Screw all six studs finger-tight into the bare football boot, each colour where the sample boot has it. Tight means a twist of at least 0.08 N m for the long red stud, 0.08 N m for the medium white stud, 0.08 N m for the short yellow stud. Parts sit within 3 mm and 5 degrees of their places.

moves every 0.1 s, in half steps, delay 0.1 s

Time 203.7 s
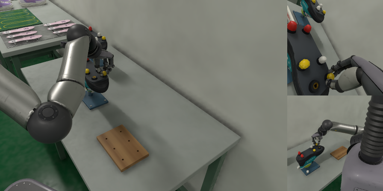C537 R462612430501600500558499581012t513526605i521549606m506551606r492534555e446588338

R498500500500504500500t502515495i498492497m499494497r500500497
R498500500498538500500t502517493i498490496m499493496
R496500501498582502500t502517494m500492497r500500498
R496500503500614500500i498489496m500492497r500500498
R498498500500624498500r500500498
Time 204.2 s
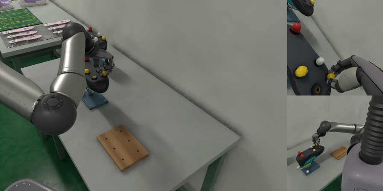C537 R461612430499600499585501552009t511529604i521548605m505552605r492534552e452578344

R500498498500626498500i497491497r500500498e538300614
R500498498500632498500
R500498498500640498500t505516495i497491497m499490496r500501498
R500498498500644500500
R498498498500644500500t504517494m500493496r500501498
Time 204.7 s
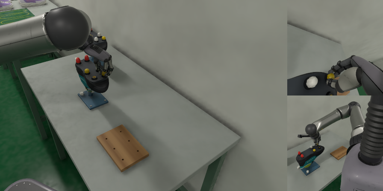C537 R461612430500600500589500454009t511527604i520548606m504550605r492535549e455543372

R496500499500644500500e480468593
R496498499500644500500
R496498499500644500500r500501499
R496498499500642502500
R496498499500642502500
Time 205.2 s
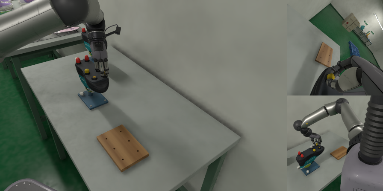C537 R461612430499600500487500401009t511527604i520548606m505550604r491536547e453541386

R496498499500642500500
R496498499500644500500
R496498501500644500500
R496498501500644500500
R498498500500642500500
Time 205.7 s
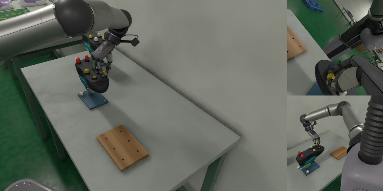C537 R461612431500600500409500458009t511528604i520548606m505550604r491536547e456546378

R498498500500642500500e510552380
R498498498500642500500
R496498501500642500500t506517494m500492497
R496500503500628502500t504510497i499494498m500495498e478640384
R496500503502590502500t501501500i500499500m500498500
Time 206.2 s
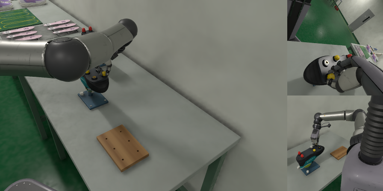C537 R462612431500600501425499567010t511527604i521548606m505551605r491536547e455565350

R498500500500534500500t500499500i500502500m500501500
R498502500500458498500t500498500i500503500m500503500
R498502500498402498500t501497500i500504500m500504500
R502500502500372500500t501495500i500508500m500507500r500499501e520370618
R501498504500364500500t501495500i499508500m500506500r500499504
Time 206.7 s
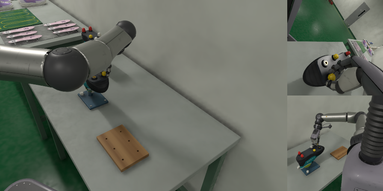C537 R462613431500600500403500525022t511522605i521555606m505557605r492536548e457556358

R497498505500362502500t501497500m500502500r500499504
R494498503500362502500t501499500i500502499r500499505
R496498501500362500500t501500500r500499504
R496498501500362500500r500499504
R498498500500362500500
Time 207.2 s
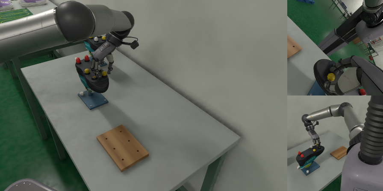C537 R461613431499600500432500427025t512520605i520558605m505558605r492534555e455546382

R498498500500362500500
R498498500500362500500e485466520
R498496500500362500500
R498496500500362500500
R498498500500362500500
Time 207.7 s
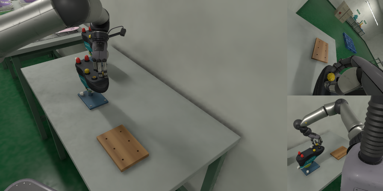C537 R461612430499600500532500405025t512520605i520558605m505558605r492534556e453539386

R498500498500364500500
R496498499500378500500t500505500i500496500m500496500
R496498501500414498500
R496498501500452498500t500505500i500496500m500496500
Rt500505500i500496500m500496500
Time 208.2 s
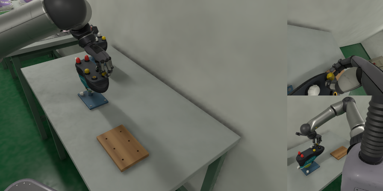C537 R461612430500600499587499450016t512525605i520554605m505554605r492534556e454539375

Rt500505500i500496500m500496500
Rt500500499i499496500m500495500
Rt500499499m500501500
Rt501508498i499498500m500498499r500500499
R498498500500516500500t501515496i499496498m500495497r500500498
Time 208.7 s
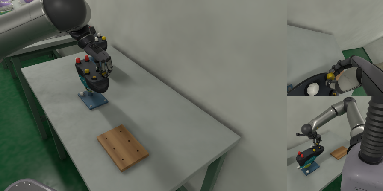C537 R461613430500600499587500450012t513527604i520551605m505552605r492534555e454539374

R498498500500552500500r500500497
R500498500500588500500
R500498500500610500500t502513496i499495499m499494498r500500498
R498498500500616500500t503515495r500500498
R498498498500618500500t504517494i499494498m499493497r500500498
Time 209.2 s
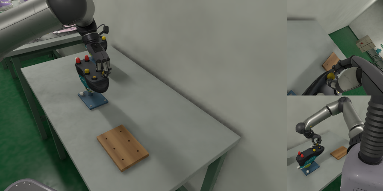C537 R460613430499600500533500406011t511528604i520551605m505551605r492534551e453538384

R498498498500618500500m500492497r500500498
R498500498500618500500t504516495i499495498m500492497r500500498
R498498498500618500500m500493497r500501498
R498498498500616500500t504517494i499494498r500501498
R498498498500602500500
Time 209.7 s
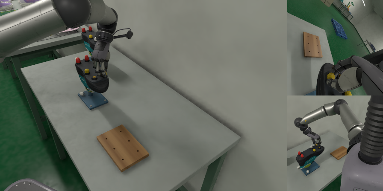C537 R461613431499600500446500416010t508529604i520550605m505552605r492535548e454542386

R496498499500564500500t507517494m499492496r500501499
hold
R498498498
Rt510516495i498494498m500494498r500501499
hold
R498498498500504500500t511523490i498490496m500491496
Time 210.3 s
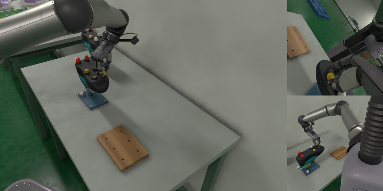C537 R460613431499600500430499428008t508529604i520550605m504549604r492536547e454544384

R497498496500514500500t512533482i497485493m500486493r500500501
R497498494500526500500m500487493
R499498494500532498500i497484493m500486492
R499498494500532498500t513532483r500500499
R499498494500532498500t513530484i496486494m498486493
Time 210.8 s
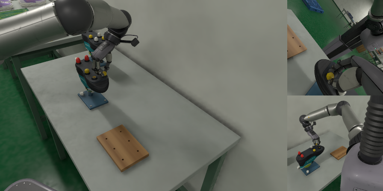C537 R460613432499600500417499444006t508530604i523548604m508550604r492536547e455544382

R501498494500534498500t513529486i495488495
R499498494502534498500t515526488i496490496m497487494
R497498496500534498500t517525488m500488494
R497498496500532498500t518525489m500489495
R497498496500532500500t519524489i497491496
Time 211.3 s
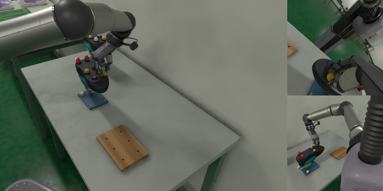C537 R461613431499600500406499465006t505531603i521548604m505550605r492536547e456545377

R497498496502534500500
R497498494500534500500t517522490m501492496
R497498494500534498500t517521491m501493497
R497498494500534498500
R497498494500534498500
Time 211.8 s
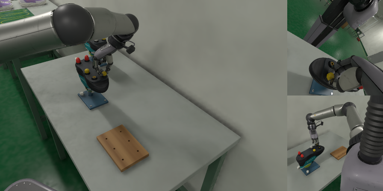C537 R461612432499600501400499490006t506531603i521549604m504548604r492536547e457547371

R497498494500534498500
R497500496500534498500
R497500496500534498500t518520492m500492496
R497498494500534500500t509518493i498492497
R497498490500532500500t508519493i498491497m500495498
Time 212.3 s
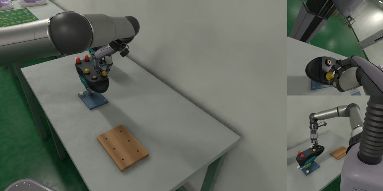C537 R461613432499600501401499517002t506533603i520550605m504545603r492536547e457550365

R497498490500532500500i498490497
R495498493500532498500
R495498493500534498500t510517494
R495498493500534498500t510515495i498492497m501495498
R495500493500532498500t510512496i498493498m501496499e497550460
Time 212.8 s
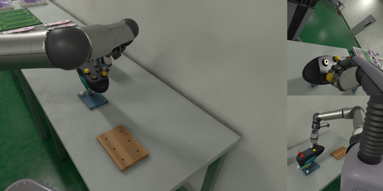C537 R461612432499600501409499542000t503535602i521549605m504546604r492536547e456555356

R495500493500532498500t510509497i498495498m500497499e495558462
R495500493500532500500t510507498m500498499
R497500492500534500500t510505499i498496499m500498500
R497498492498534498500t511506499e490556469
R497498492498534498500t511507499m500497499e488550471
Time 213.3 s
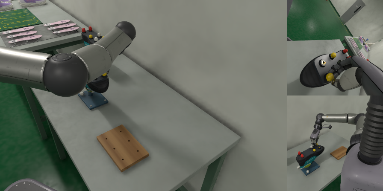C537 R462612432499600501423499564001t502535602i520549605m505547605r492536547e455568349

R497498492500532498500t511506499
R495498493500528498500t511504500i499496499m500497499
R495498493500518498500t511503500m500498499
R495498493t511502501i499497499r500500501
Rt511501501m500498499
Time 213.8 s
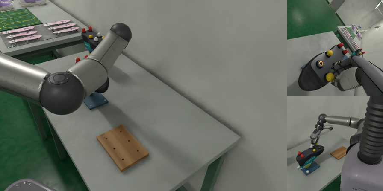C537 R462613432499600501436499577000t502536602i520549606m505548605r492536547e453574345

Rt511500501r500499502
Ri500498499m500499499r500499502
R495498493500496498500t510500501r500499502
R495496493500494498500t510495502i500502500m500503500r500499503
R489490493499488496500t509491502i500503500m500505500r500499505
R479478493501480494500t508485502i500509500m500511501r500499505
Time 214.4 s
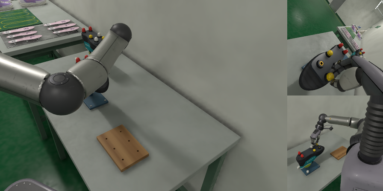C537 R462612431500600501434499576010t505529604i520552606m505551605r492534552e453573345

R461468493501468490500t509488501i500509500m500510500
R438462492502452484500t506491500i500506500r500500502
R420466491499436478500t502497500m500502500
R407478486496420472500t499500500
R405492487494412471500
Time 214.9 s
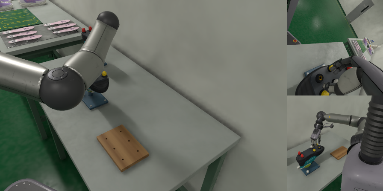C537 R448605429512599503411510544031t513517605i520560605m505561605r492534555e454569347

R406508491490408469500t499501500
R413520496484408468500t500501500e513406567
R420532503480410468500e507396594
R429542510477412467500e494392620
R439550514473416467500
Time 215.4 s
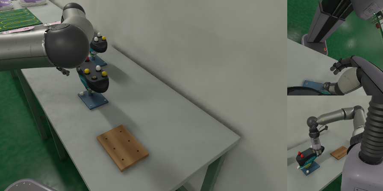C537 R429611429536593508413537468030t513518605i520560605m505561605r492534555e456548365

R450556519471418466500
R459558526467420466500
R466562533465422466500
R473564536461426467500
R479566539459428465500
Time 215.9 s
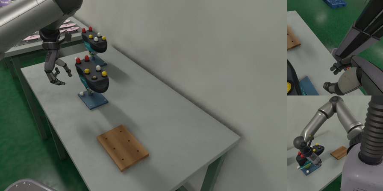C537 R422624434552585511454538420030t513518605i520560605m505561605r492534555e445536403

R484568543457430465500
R488570548457434465500
R495568549459442467500
R499560549464452471500
R500550542471462478500
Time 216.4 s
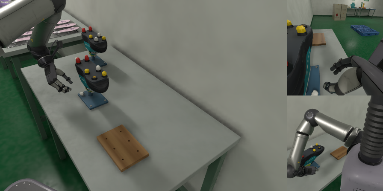C537 R421639444567573513506513401030t513518605i520560605m505561605r492534555e423549431

R501538536478472485500
R502526526486482490500
R502516516493490493500
R501508506
hold
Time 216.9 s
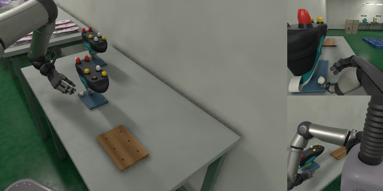C537 R421645450571569515520500402030t513518605i520560605m505561605r492534555e415558437

R498500500500500500500
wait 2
Ri500501500
Rt500495501i499507501m499493496
Rt500485501i497517501m499482485
Rt500477499i495523499m499479471
Rt500477498i494520497m500485466
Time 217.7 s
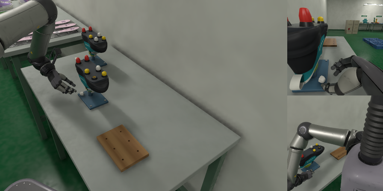C537 R421645450571569515520500402043t513505606i518577607m504543589r492534555e415558437

Ri495512497m501494477
Rm501499487
hold
hold
R504504497t500505501i500495501
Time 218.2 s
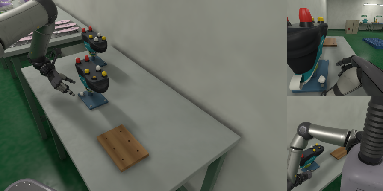C537 R421645450571569515520500402060t513490603i513589604m505537563r492534555e415558437

R510510497t500514501i500484502
R516516498t500515501i500484501
R520520499t500512500i500487500
R525522503t500511500i500489500
R525522503t500512500i500488500
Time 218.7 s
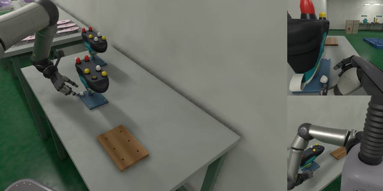C537 R425649450571569514520500402032t513508605i513569605m505537563r492534555e416560436

R521520503t500511500i500495500
R517516504t500502500i500495500
R510512503t500502500i500495500
R506508501t500504500
Ri500495500
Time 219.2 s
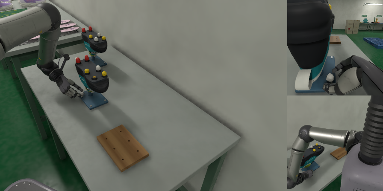C537 R429653451571569514520500402017t513518605i513558605m505537563r492534555e417563436

Rt500505500i500495500
Rt500506500i500495500
Ri500495500
Rt499505500i500495500
Rt500506500i501494500
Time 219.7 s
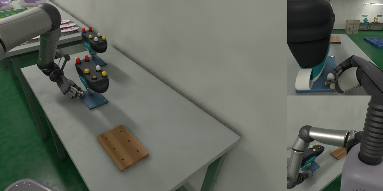C537 R429653451571569515520500402008t513524605i513552606m505537563r492534555e417563436

Rt500502499i501498499
Rt500506498i501494498m500500499r500500499
R500498498t500511496i501490496m500500497r500500497
Rt500507498i500494498
Rt501505499m500500497r500500498
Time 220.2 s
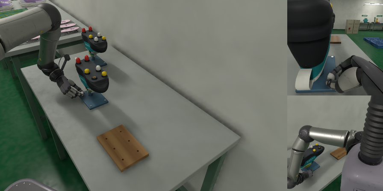C537 R429653451571569515520500402006t512526604i513551605m505537560r492534553e417563436

Rm500500497r500500498
hold
Ri501495499m500500498r500501498
R498496500
R496490499
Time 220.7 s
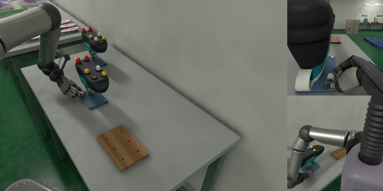C537 R429653451571569515520500402006t513525605i513551606m505537557r492535550e417563436

R490484497
R483478496
R479480495496498503500
R481488493493496509500
R485496492486492518500
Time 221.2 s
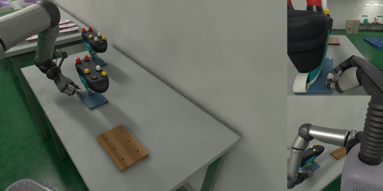C537 R426649450568572514522498402006t513525605i513551606m505537557r492535550e417560436

R485498490481488527500
R485498490477484535500
R486498490473480542500
R486500490472476546500
R488500489472474548500
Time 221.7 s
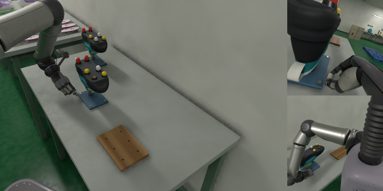C537 R422650448546588508536489407006t513525605i513551606m505537557r492535550e423557433

R488500489474474550500
R489500491478474549500
R489502491480474549500
R487502492484476547500
R487502492487478540500
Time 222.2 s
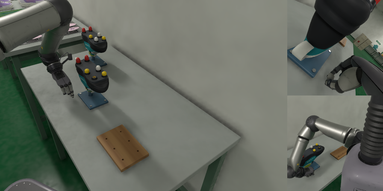C537 R418651445506600496559493419006t513525605i513551606m505537557r492535550e432556426

R489502491492482531500
R489502491493488523500
R491502493496492517500
R494500497497496510500
hold
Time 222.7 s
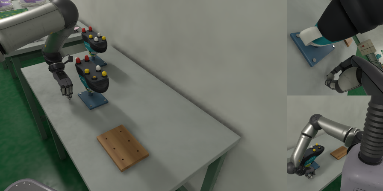C537 R416651443491599492566500425006t513525605i513551606m505537557r492535550e436556423

hold
hold
R498508498
R500514498
R500518498
R500514500
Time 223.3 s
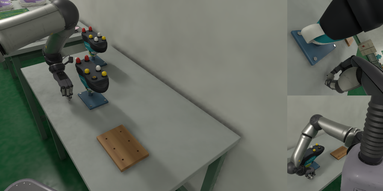C537 R416653443491599492566500425006t513525605i513551606m505537557r492535550e436557423

R498510500
R498506500
hold
Rt502506498m500500499
Rt502507498i501493498r500500499
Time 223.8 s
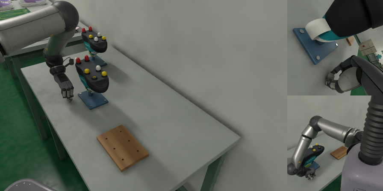C537 R416654443491599492566500425006t513526605i513551606m505537557r492535550e436558424

Rt502508498i501492497m500500498
Rt501509498i501490497m500500498r500501498
Rt501507498i501493497
Rt500503499i500498499m500500501r500500501
Rt500499500i500501500
